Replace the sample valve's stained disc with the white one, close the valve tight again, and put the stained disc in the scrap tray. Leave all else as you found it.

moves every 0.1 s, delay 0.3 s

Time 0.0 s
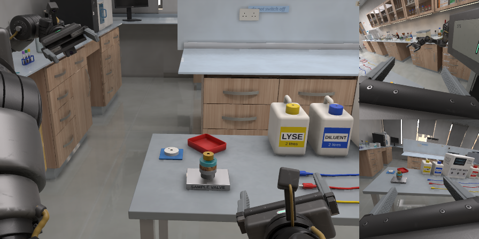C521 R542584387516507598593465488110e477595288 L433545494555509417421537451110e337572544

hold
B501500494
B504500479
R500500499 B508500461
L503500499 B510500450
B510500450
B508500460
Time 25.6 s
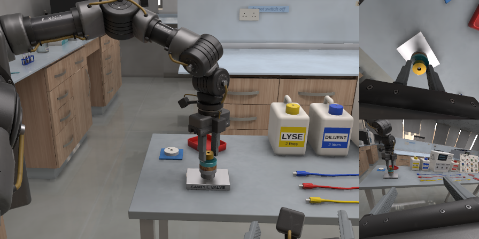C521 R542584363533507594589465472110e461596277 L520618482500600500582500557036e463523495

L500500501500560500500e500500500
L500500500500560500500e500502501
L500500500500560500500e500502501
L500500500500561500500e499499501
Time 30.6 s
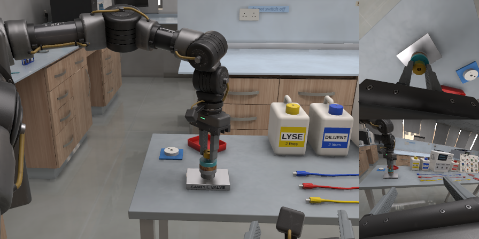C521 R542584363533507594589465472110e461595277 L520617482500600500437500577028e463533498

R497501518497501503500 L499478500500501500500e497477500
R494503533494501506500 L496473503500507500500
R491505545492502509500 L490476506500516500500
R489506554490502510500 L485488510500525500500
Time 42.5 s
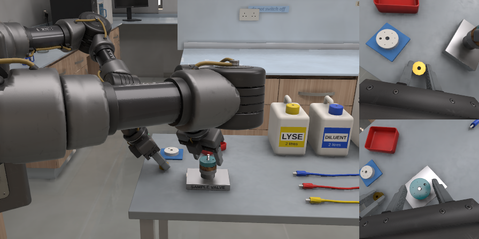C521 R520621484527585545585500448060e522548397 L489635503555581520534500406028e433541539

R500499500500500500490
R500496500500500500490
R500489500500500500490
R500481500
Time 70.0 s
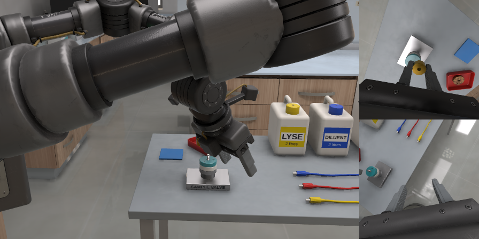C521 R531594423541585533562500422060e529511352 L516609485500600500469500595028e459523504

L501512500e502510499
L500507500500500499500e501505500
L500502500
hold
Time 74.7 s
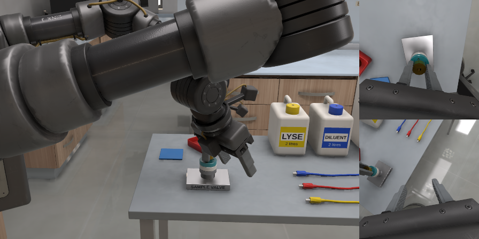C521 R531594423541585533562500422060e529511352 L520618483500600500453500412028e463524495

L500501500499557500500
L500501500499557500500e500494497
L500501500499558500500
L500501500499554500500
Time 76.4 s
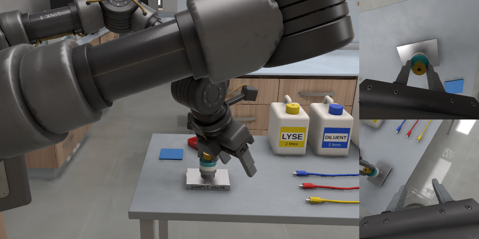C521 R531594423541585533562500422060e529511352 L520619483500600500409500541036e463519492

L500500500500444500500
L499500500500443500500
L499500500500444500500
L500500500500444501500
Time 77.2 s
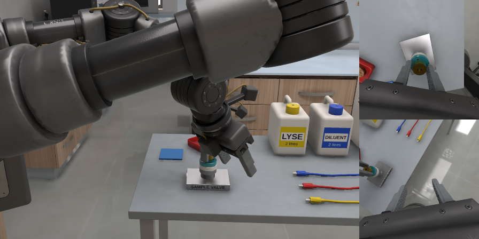C521 R531594423541585533562500422060e529511352 L520618483499600500457500410036e463529497

L499500499500444500500e500500500
L499499500501444500500e500500500
L500499500501443500500e500500500
L500500500500443500500e500501500
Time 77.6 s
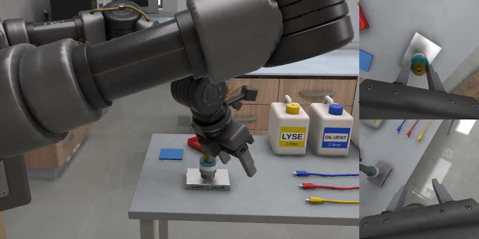C521 R531594423541585533562500422060e529511352 L520619483500600499534500406036e463531497

L500500500500444500500e500500500
L499500500500444500500e500500500
L500500500500443500500e500500500
L500500500500443500500e500500500
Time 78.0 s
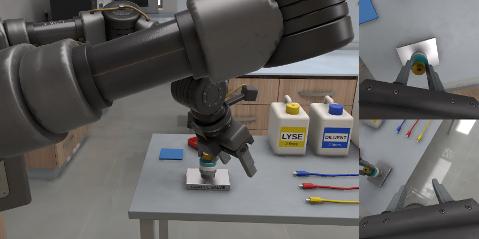C521 R531594423541585533562500422060e529511352 L520618483500600500590500457036e463531498

L500500500500443501500e500499500
L500499500500443501500e500499500
L500499500500444500500e500500500
L500500500500456500500e500500500
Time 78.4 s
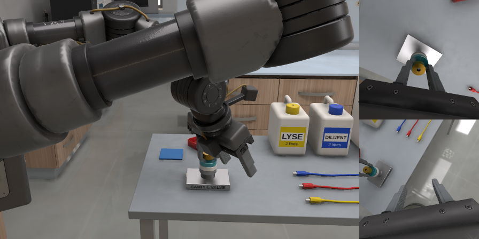C521 R531594423541585533562500422060e529511352 L520618483500600500594500533036e463531498

L499501500500476500500
hold
L500500500500499500500
hold
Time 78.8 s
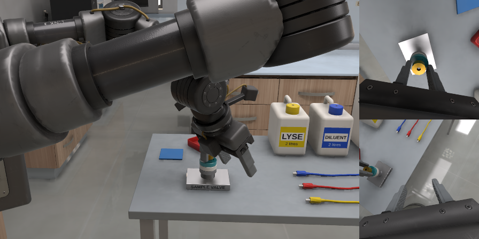C521 R531594423541585533562500422060e529511352 L520618483500600500553500585036e463531497

hold
L499499500500500500464
hold
hold
hold
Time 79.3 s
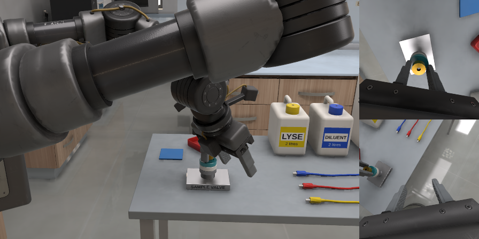C521 R531594423541585533562500422060e529511352 L520618483500600500550500586036e463531497

L500500500500504500500
L500500500500522500500
L500500500500542500500
L500500500500554500500e500486495
L500500500500557500500
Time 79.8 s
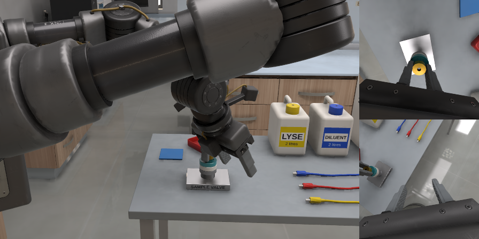C521 R531594423541585533562500422060e529511352 L520618482500600500550500586028e463531498

L500500500500557500500
L500500500500556500500
L500500500499557500500e499496500
L500500500499557500500e499500502
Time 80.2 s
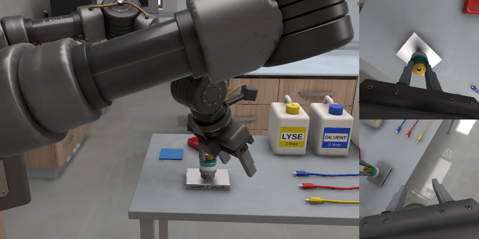C521 R531594423541585533562500422060e529511352 L520618482500600500593500536028e463526496

L500500500499556500500e499500502
L500500500499556500500e500500500
L500500500499557500500e500502501
L500500500499557500500e500501501
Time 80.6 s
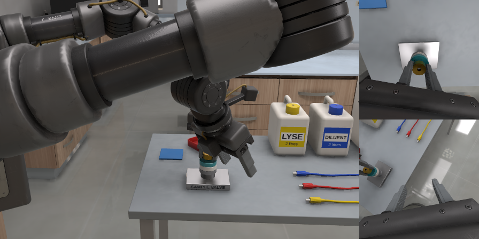C521 R531594423541585533562500422060e529511352 L520618482500600500595500469028e463524495

L500500500499557500500e500501501
L500500500499557500500e500500500
L500500500499557500500e499498501
L500500500499557500500e500500500
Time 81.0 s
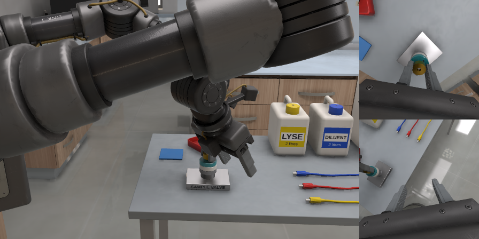C521 R531594423541585533562500422060e529511352 L520618482500600500536500407028e463524495

L500500500499557500500e500501501
L500500500499557500500e500503502
L500500500499556500500e500501501
L500500500499556500500e500499500
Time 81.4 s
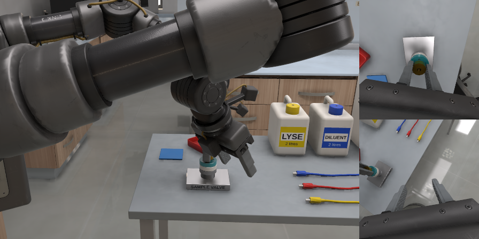C521 R531594423541585533562500422060e529511352 L520618483500600501460500408028e463523495

L500500500499557500500e500499500
L500500500499557500500
L500500500499557500500
L500500500499553500500
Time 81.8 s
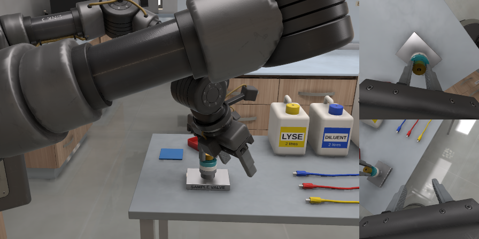C521 R531594423541585533562500422060e529511352 L520619483500600501407500463028e463524495

L500500500500535500500
L500500500500515500500
hold
hold
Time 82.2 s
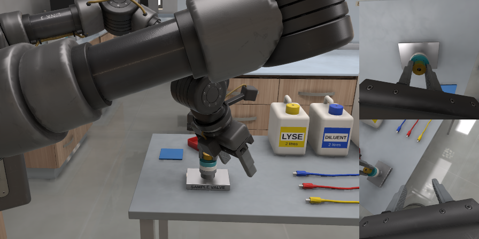C521 R531594423541585533562500422060e529511352 L520619483500600500408500539028e463520493

L500500500500500500515
L500500500500500500508
hold
hold
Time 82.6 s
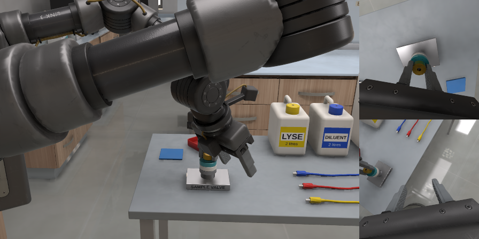C521 R531594423541585533562500422060e529511352 L520619483500600500414500551028e463519493

hold
hold
L500499500500496500500
L500499500500478500500
L500500500500458500500
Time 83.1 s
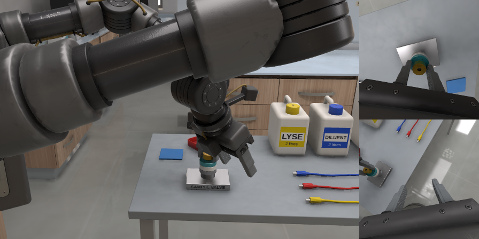C521 R531594423541585533562500422060e529511352 L520619483500600500414500551036e463519493

L500500501500446500500
L500500501500443501500
L500500500500443501500
L499500500500444500500
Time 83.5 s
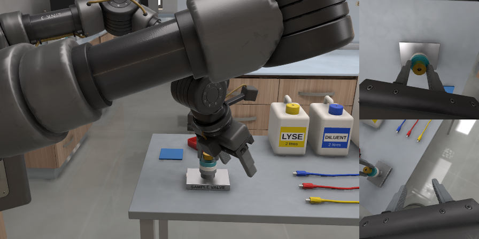C521 R531594423541585533562500422060e529511352 L520618483500600500401500515036e463521494

L500500500501444500500
L499500500500443500500
L500500500500443500500
L500500500500444500500e500504501
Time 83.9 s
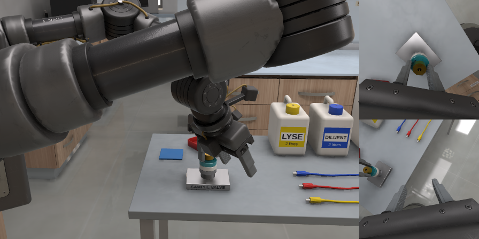C521 R531594423541585533562500422060e529511352 L520618483500600500419500441036e463527496

L500500500501444501500
L500500499500444501500e501499497
L500500500500443500500e500499500
L500500500501444500500e500499500
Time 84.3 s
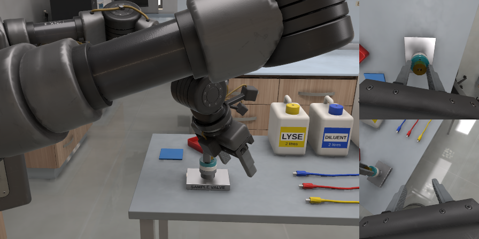C521 R531594423541585533562500422060e529511352 L520619483500600500475500403036e463531498

L499500500500444500500e500502500
L499500500500443500500e500501500
L500500500500443500500e500497499
L500500500500443500500
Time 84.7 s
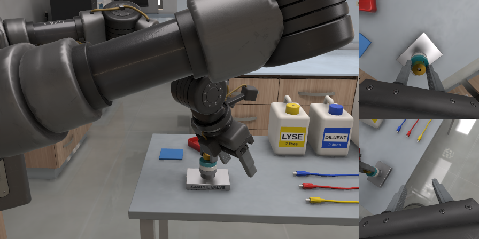C521 R531594423541585533562500422060e529511352 L520618483500600500551500414036e463531497

L500499500500443500500e500501500
L499500500500444500500e500500500
L499500500500444501500e500499500
L499500500500444500500e500501500
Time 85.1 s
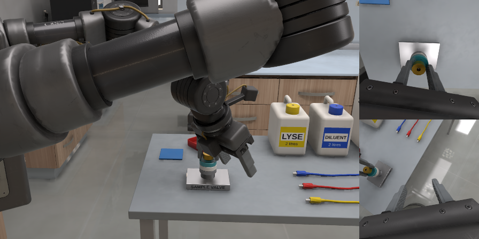C521 R531594423541585533562500422060e529511352 L520619483500600500599500485036e463531498

L500500500500443500500e500498499
L500500500500447500500
L500499500500465500500e500500500
L500499500500485500500
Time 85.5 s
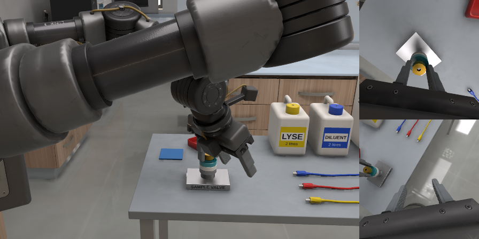C521 R531594423541585533562500422060e529511352 L520619483500600500586500551036e463531498

L500500500
hold
hold
L500499500500500500464
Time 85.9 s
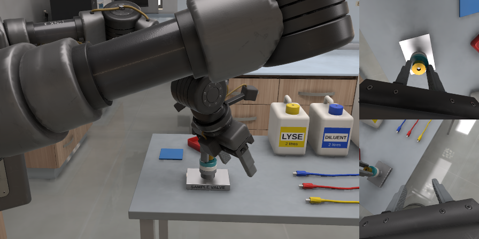C521 R531594423541585533562500422060e529511352 L520618483500600500550500586036e463531498

hold
hold
L500500501
hold
hold
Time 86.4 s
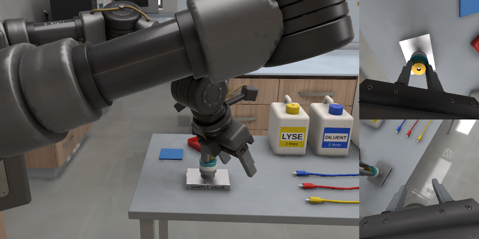C521 R531594423541585533562500422060e529511352 L520618482500600500550500586029e463531498

L500500501500512500500
L500500501500533500500
L500500501500549500500
L500500501500555500500e500484494
L500500501500556500500
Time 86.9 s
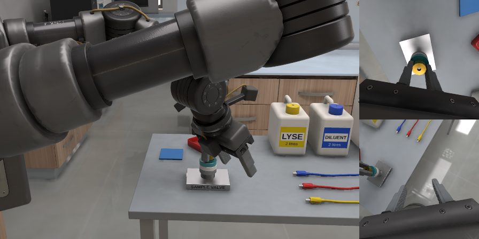C521 R531594423541585533562500422060e529511352 L520618482500600500555500584028e463531498

L500500501500557500500
L500500501500557500500e500494497
L500500501500558500500e500498499
L500500501500557500500e500502501
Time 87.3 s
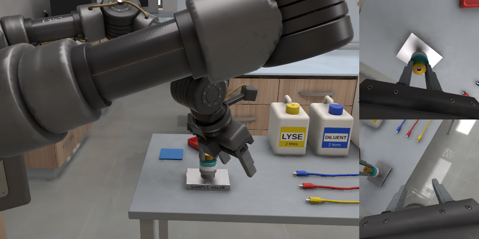C521 R531594423541585533562500422060e529511352 L520618482500600500596500527028e463525496

L500500501500557500500e500502501
L500500501500557500500
L501500501499557500500e500500500
L501500501499557500500e500500500
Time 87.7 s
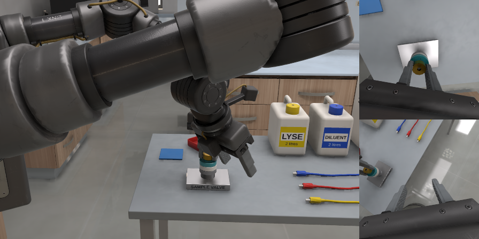C521 R531594423541585533562500422060e529511352 L520619482500600500592500460028e463524495

L501500501499556500500e500502501
L501500500499556499500e500501501
L501500500499557499500e500502502
L501500500499557500500
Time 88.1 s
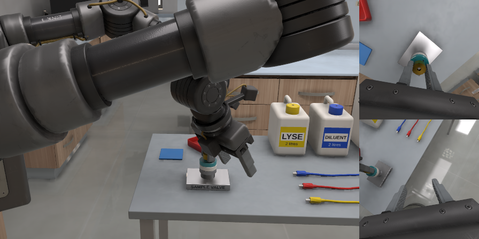C521 R531594423541585533562500422060e529511352 L520619482499600500536500407028e463524495

L501500500499557500500e499498501
L501500500499557500500e499500502
L501500500499557500500e499502503
L500500500499557500500e500503502
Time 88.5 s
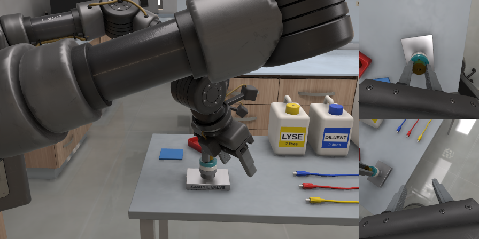C521 R531594423541585533562500422060e529511352 L520619483499600501451500413028e463524495

L500500500499556500500
L500500500499556500500
L500500500499557500500
L500500500499546500500
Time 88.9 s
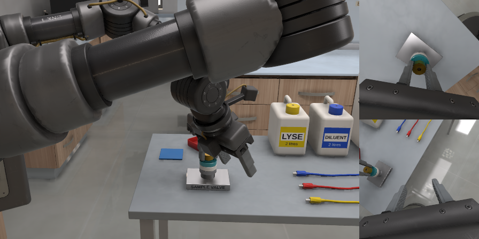C521 R531594423541585533562500422060e529511352 L520619483500600501404500473028e463524495

L500500500500524500500
hold
L500500500500501500500
hold
